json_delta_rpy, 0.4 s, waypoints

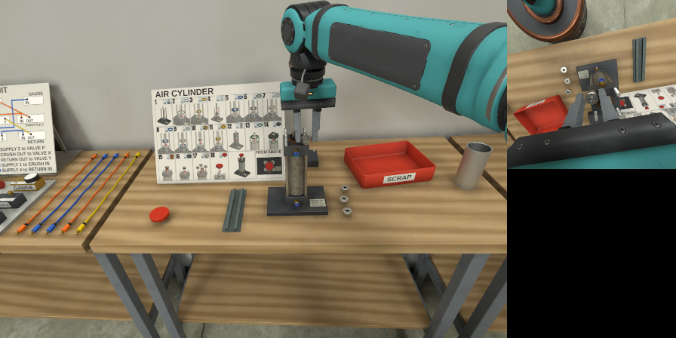R 548 122 225, 0 0 -100, 21 98 0, 27. Base. Camera -18 317 539, 83 -10 -56, -17 -98 -9

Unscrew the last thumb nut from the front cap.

{"arm": {"position": {"x": -0.2, "y": -2.0, "z": 0.5}, "rotation": {"roll": -0.2, "pitch": 0.0, "yaw": 24.4}, "grip": 0.15}, "base": {"forward": -0.2, "left": 0.4, "turn_left": 0.0}}
